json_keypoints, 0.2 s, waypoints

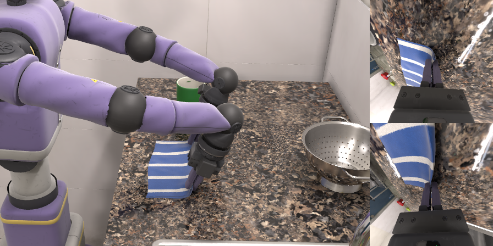R 398 -118 24, -38 0 -93, 93 0 -38, 2. L 404 60 24, -37 0 -93, 93 0 -37, 2. Camera 371 -963 671, 1 86 -50, 100 0 2
{"right": {"points": [443.4, -117.9, 134.8, 387.9, -118.0, 27.8, 408.8, -117.9, 19.4]}, "left": {"points": [449.1, 60.9, 135.2, 414.6, 60.5, 19.7, 394.0, 60.4, 28.0]}}

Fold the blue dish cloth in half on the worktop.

{"right": {"points": [442.6, -117.9, 135.4, 386.0, -118.0, 28.9, 409.2, -117.9, 19.5]}, "left": {"points": [448.9, 61.0, 135.2, 413.4, 60.5, 20.1, 394.8, 60.5, 27.6]}}
